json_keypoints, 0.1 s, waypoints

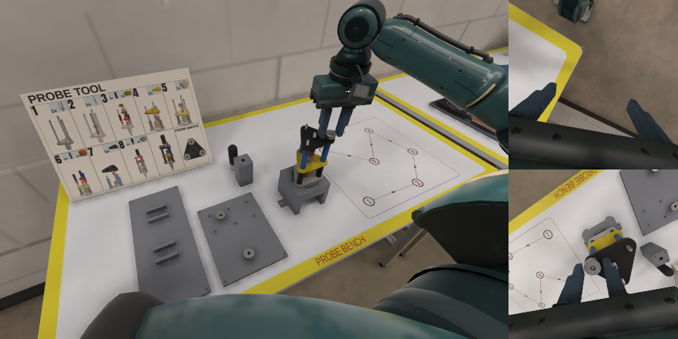R 413 -374 1040, 0 0 -100, 29 96 0, 30. L 278 361 967, 0 -1 -100, -29 96 -1, 110. Base. Head -26 46. Camera 102 -35 1355, 63 -30 -72, -43 -90 0
{"right": {"points": [412.5, -374.2, 1159.8, 405.4, -398.1, 1039.8, 419.9, -350.1, 1039.9]}, "left": {"points": [277.9, 361.2, 1087.2, 259.1, 422.8, 966.8, 296.8, 298.3, 967.5]}, "base": [0.0, 0.0, 0.000], "head": [-0.450, 0.798]}

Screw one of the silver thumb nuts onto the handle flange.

{"right": {"points": [412.1, -375.0, 1159.6, 424.3, -396.6, 1039.6, 400.0, -352.8, 1039.7]}, "left": {"points": [278.0, 360.9, 1088.0, 259.7, 422.9, 967.9, 296.2, 298.2, 968.2]}, "head": [-0.453, 0.798]}
